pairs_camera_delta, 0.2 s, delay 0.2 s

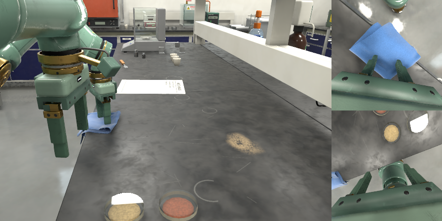R -168 46 485, -1 92 38, -5 38 -92, 90. L -198 21 860, -1 93 38, -53 -33 79, 52. Camera 363, 1 -92 -38

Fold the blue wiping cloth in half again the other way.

R: position x=+0 y=+0 z=+0 | L: position x=+10 y=+2 z=+3 rotation rx=-0.1 ry=-0.1 rz=+0.1 grip=+1
